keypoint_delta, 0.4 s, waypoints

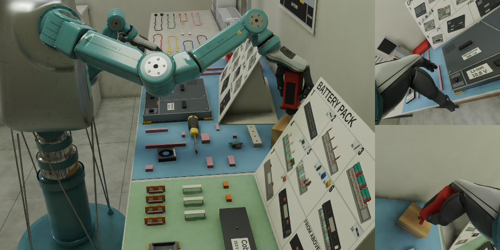R 272 460 1073, 9 100 3, 86 -6 -51, 35, tips 15 15 124, 19 66 125, 5 66 125. L -172 539 1566, 0 100 0, -94 0 -34, 96, tips 15 12 123, 21 -106 124, 4 -106 125. Base. Camera 624, -2 45 89, 100 5 0

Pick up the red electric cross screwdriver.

R500432500513499493488501507t503541487i501469487m500482493 L500500500500500501500500501
